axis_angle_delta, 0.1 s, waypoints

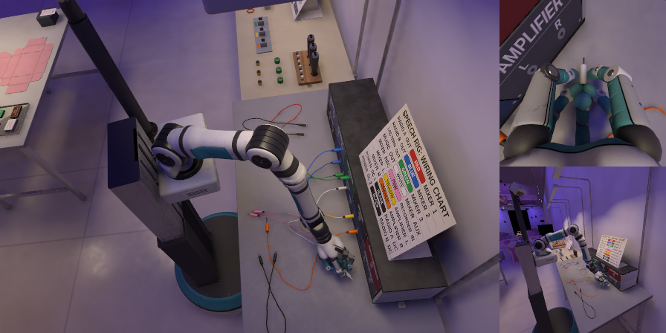R 524 -413 888, 29 -61 -74, -79 28 -54, 20, tips 0 -25 147, 24 -8 147, 5 6 141, 12 -17 93, -6 -3 142. Base. Camera 263 -729 2225, 2 54 -84, 96 -23 -13

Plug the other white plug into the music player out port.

position: -1.5 -1.7 5.1; rotation: 0.21 -0.01 -0.98 0.6; gripper: 1.7; thumb: 0.0 0.0 0.0; index: 0.0 0.0 0.0; middle: -0.3 -0.3 -0.3; ring: 0.0 0.0 0.0; little: 0.4 0.2 -0.3
base: 0.0 0.0 0.0
